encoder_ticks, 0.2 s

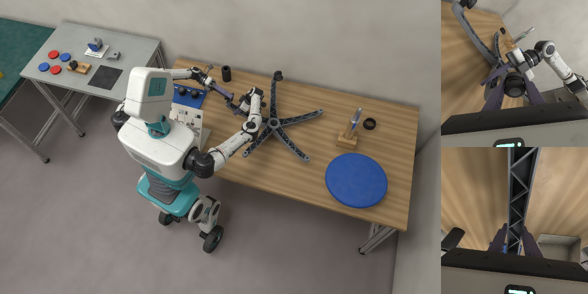R joints 74 15 -89 41 114 -69 100, 597 -62 94, -6 50 -86, -99 -13 0, 38. L joints 86 18 -125 50 19 58 135, 590 -30 214, 0 -95 -31, -35 -29 89, 49. Torso joints 367. Base. Camera -418 -763 1806, 38 33 -87, 53 -84 -9
2895,2220,1032,2511,3340,1266,3180,38,3024,2253,625,2622,2262,2703,3581,49,367,0,0,2048

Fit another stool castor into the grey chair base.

2897,2229,1028,2528,3337,1274,3202,28,3019,2252,626,2616,2262,2706,3578,39,367,0,0,2048
